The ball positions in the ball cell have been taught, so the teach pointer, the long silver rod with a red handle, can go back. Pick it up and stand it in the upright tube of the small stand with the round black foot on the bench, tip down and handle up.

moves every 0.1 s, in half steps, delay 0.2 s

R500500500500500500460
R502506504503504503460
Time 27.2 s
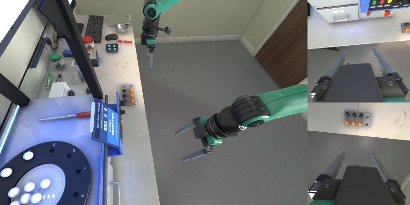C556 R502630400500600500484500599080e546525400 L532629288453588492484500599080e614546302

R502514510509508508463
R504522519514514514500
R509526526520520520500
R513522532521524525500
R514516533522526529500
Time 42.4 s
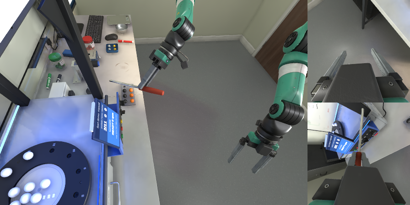C556 R494610338445566448541575552017e538552427 L594645274482588455407500537080e625562352

R463498532474538484500
R459498533475538487500
R456496536473538485500
R452496538475538487500
R447494541475538487500
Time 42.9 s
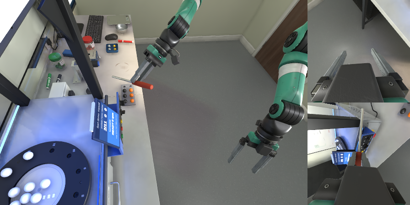C556 R487610344440564452562575522017e548551426 L594645274482588455407500537080e625562352

R444494542475540489500
R439492545472540490500
R437494547474540491500
R433492548472540492500
R432494550472540492500
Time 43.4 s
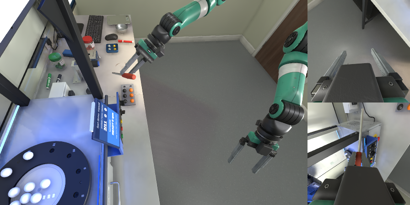C556 R476609353433561458571570488017e564551414 L594645275482588455407500537080e625562352

R429494550472538492500
R428496552470538493500
R425496552468538494500
R424498553468538494500
R421498554470536495500
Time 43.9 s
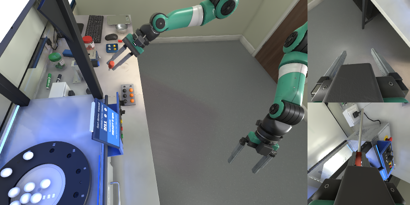C556 R460607364425557466566559454017e565555396 L594645274482588455407500537080e625562352

R420500555469536497500
R417502555466534497500
R417504555464534499500
R414504556464534499500
R412506554464534499500
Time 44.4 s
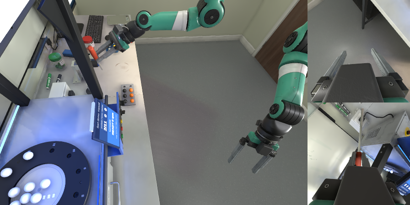C556 R443607375419552473552542425017e554559388 L594645274482588455407500537080e625562352

R412506554464532499500
R411508553464530499500
R415508551464528499500
R423510545469526500500
R435508537473522501500
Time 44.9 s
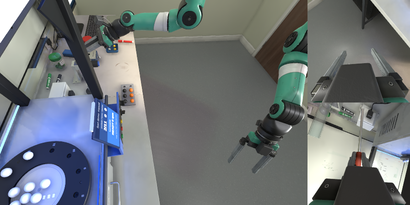C556 R424609387413546479532518407017e537562389 L594645274482588455407500537080e625562352

R450508528479518500500
R463506519484512500500
R480504512493508499500
hold
hold
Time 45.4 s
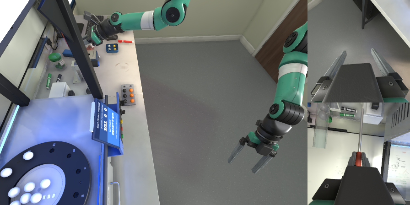C556 R411610393411542484518501402017e523562392 L594645274482588455407500537080e625562352

R500500500500500500500
hold
hold
hold
R500508500e500508500 L500508500e500508500
R500522500e500524500 L500524500e500524500
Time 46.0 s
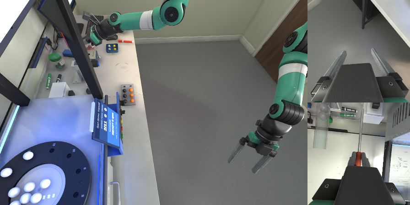C556 R411611394411542485517501402017e522562392 L594645274482588455407500537080e625562352

R500542500e500540500 L500544500e498540499
R500558500e496550502 L500558500e498550496
R500564500e494552500 L500564500e497552495
R500560500e496552502 L500560500e498552496
R500552500e500552500 L500552500e500552500
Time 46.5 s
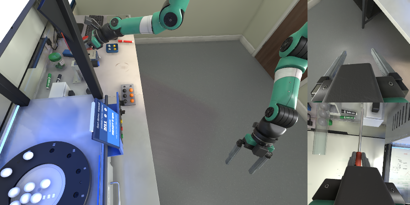C556 R411617394411542485517501402017e521567392 L594651274482588455407500537080e625568352

R500550500e500552500 L500550500e502552501
R500550500e500552500 L500550500e502552501
R500548500e503552500 L500548500e500552503
R500536500e506548500 L500536500e502548507
hold
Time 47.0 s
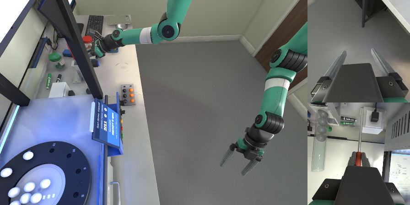C556 R411629394411542485517501402017e521578392 L594663274482588455407500537080e625579351

hold
hold
hold
hold
R499510502498500499500
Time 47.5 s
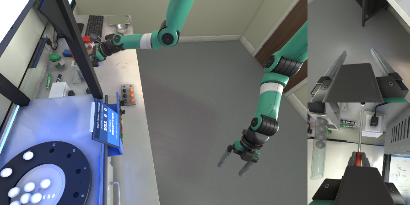C556 R411633394411542485517501402017e522584392 L594668274482588455407500537080e625585352

R499520504
R498526506
R499526504
R500526500
R501528498
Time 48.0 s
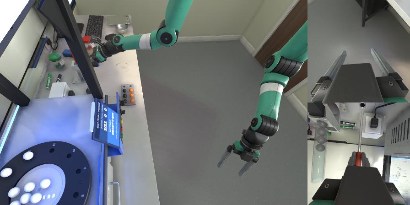C556 R411636394411543484517500402017e520584392 L594668274482588455407500537080e625585352

R500534500
R500538500
R500542500
R501542498
R501540498
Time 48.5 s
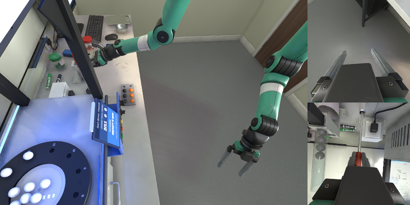C556 R411642394411542484517500402017e516583393 L594668274482588455407500537080e625585352

R500536500
R499528502
R499522502
R499514502
R500510500
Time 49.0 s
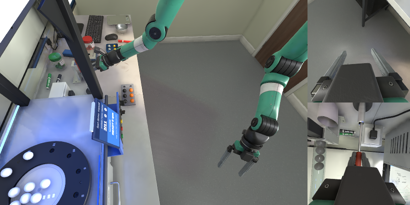C556 R411650394411542484517500402017e508581395 L594668274482588455407500537080e625585352

hold
R500502500
hold
hold
R502502501500500500540
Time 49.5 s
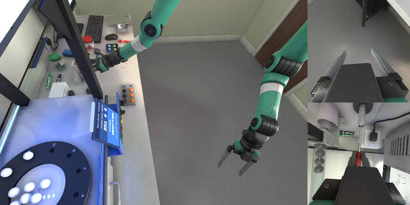C556 R410652394411543484517500402017e504579396 L594668274482588455407500537080e625585352

R500502500500500500540
R500502500500500500540
R498500499500500500537
hold
hold
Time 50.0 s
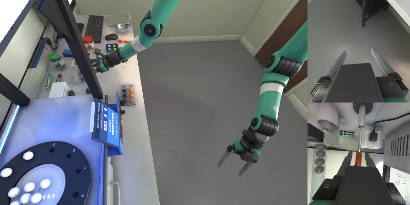C556 R411652394411542484517500402047e504579396 L594668274482588455407500537080e625585352

hold
hold
R512494502
R530486505
R558474509
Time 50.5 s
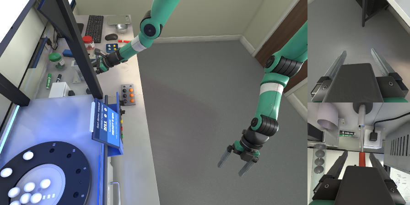C556 R411652394411542484517500402070e504579396 L594668274482588455407500537080e625585352

R579462515
R592454518
R597452519
R589456515
R578462513
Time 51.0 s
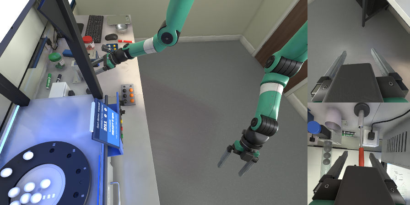C556 R422647396411543484517500402070e525585392 L594668274482588455407500537080e625585352

R555472510
R530484505
hold
hold
hold
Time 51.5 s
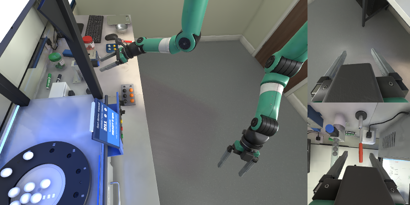C556 R438640399411543484517500401070e541584385 L594668274482588455407500537080e625585352

hold
hold
hold
hold
hold
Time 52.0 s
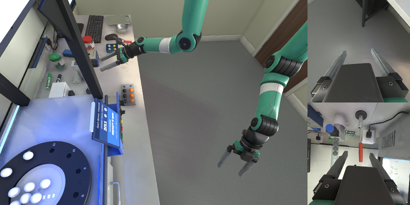C556 R438639399411543484517500402070e541584385 L594668274482588455407500537080e625585352

hold
hold
hold
hold
hold
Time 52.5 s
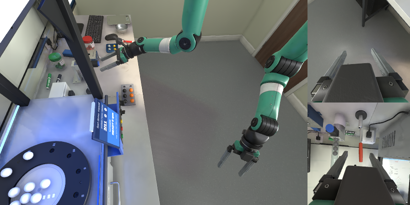C556 R438639399411542484517500402070e541584385 L594668274482588455407500537080e625585352

done
